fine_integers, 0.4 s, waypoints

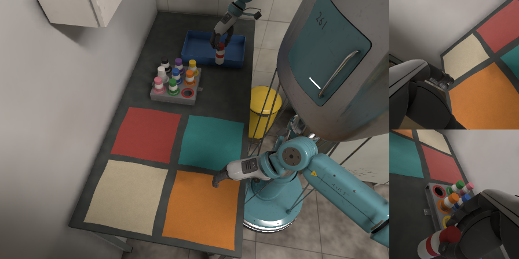R 205 -442 173, 0 0 -100, 94 33 0, 25, tips 15 27 124, 22 67 125, 4 68 125. L 334 170 203, 0 0 -100, -98 19 0, 96, tips 15 12 123, 21 -106 124, 4 -106 125. Base. Camera 506 400 885, -11 -53 -84, -98 21 0
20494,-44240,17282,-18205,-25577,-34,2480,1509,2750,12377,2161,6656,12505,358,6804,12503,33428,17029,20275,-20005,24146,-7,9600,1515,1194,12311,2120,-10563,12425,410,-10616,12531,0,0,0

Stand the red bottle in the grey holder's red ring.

23919,-41884,22063,-18183,-25565,-60,975,1604,4051,12080,2050,5850,12314,455,6306,12304,33428,17030,20278,-20005,24145,-6,9600,1514,1192,12312,2123,-10561,12426,410,-10614,12531,6,-6,1
